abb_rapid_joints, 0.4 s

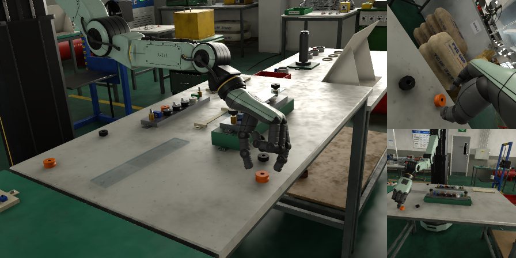R joints -4 42 48 -11 -46 -14, 869 20 44, 16 -31 -94, 96 26 7, 28, tips 19 24 149, 20 88 150, 8 52 89, -13 48 79. Torso joints 655. Base. Camera 1269 -639 435, -63 69 -37, 76 65 -6
MoveAbsJ [-3.7,41.9,48.3,-10.5,-46.1,-13.5], vmax, fine, tool0;
g_MoveTo 27.5;
Set_thumb [19.4,23.6,149.0];
Set_index [19.8,88.2,150.2];
Set_middle [8.1,52.2,89.3];
Set_ring [-13.4,48.4,79.4];
Set_torso [655.3];
Set_base [0.0,0.0,0.0];

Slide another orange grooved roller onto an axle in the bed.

MoveAbsJ [-3.7,42.3,44.2,-11.3,-42.3,-12.4], vmax, fine, tool0;
Set_thumb [19.2,23.5,148.9];
Set_index [19.8,88.3,150.2];
Set_middle [8.1,52.2,88.9];
Set_ring [-13.4,48.6,79.0];
Set_base [0.1,0.0,0.0];
